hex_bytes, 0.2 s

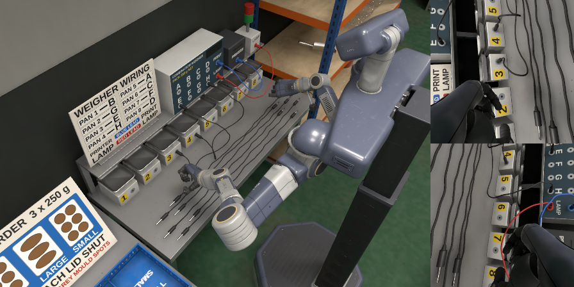R 283 1113 1334, -14 71 69, -98 -1 -20, 13, tips 17 27 106, 17 67 108, 6 44 74, -10 40 66, -21 39 59. L -131 1145 842, -70 71 -8, 11 0 -99, 13, tips 17 -27 107, 18 -67 108, 6 -43 74, -10 -40 66, -22 -39 59. Base. Camera 1236, 0 74 68, 100 1 0

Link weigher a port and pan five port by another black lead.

7D26BD9BA88D7F6888DDC8008008008008008008008008008008008008008008008118388A679180778DDD2800800800800800800800800800800800800800800800800800800
